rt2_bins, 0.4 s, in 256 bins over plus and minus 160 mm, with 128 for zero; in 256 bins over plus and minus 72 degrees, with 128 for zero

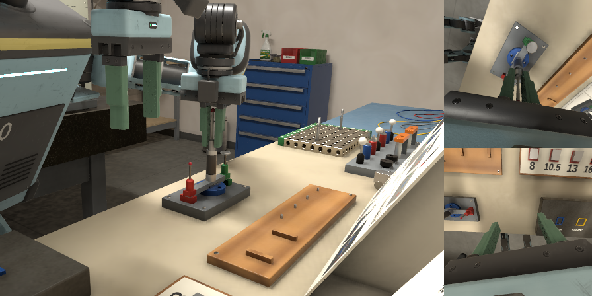R 440 -131 212, 0 0 -100, 0 -100 0, 70. L 455 123 121, 0 -1 -100, 100 4 0, 13. Camera 696 -588 310, -29 92 -26, 95 31 4

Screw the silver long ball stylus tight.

0 128 128 128 128 128 128 93 128 128 128 128 128 128 192
